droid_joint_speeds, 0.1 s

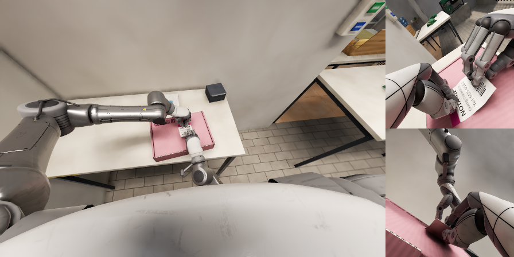R joints -21 6 -34 100 -128 -26 123, 454 -23 105, 83 10 -55, 54 6 84, 0, tips 17 44 133, 25 57 136, 7 58 135, -11 54 130. L joints 59 40 -86 108 61 -37 2, 530 -12 91, 0 -1 -100, -12 99 -1, 0, tips 18 -47 133, 24 -56 135, 6 -52 134, -11 -56 131. Torso joints 840. Base. Camera 121 -8 722, 51 -7 -86, -13 -99 0

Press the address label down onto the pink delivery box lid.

[0.00, -0.01, 0.00, 0.00, 0.00, 0.01, -0.02, 1.00, 0.000, 0.000, 0.000, 0.003, 0.010, 0.001, 0.000, 0.000, 0.000, 0.000, 0.000, 0.000, 0.00, 0.00, 0.00, 0.00, 0.00, 0.00, 0.00, 1.00, 0.000, 0.014, -0.001, 0.000, 0.000, 0.000, 0.000, 0.000, 0.000, 0.000, 0.000, 0.000, 0.000, 0.000, 0.000, 0.00]
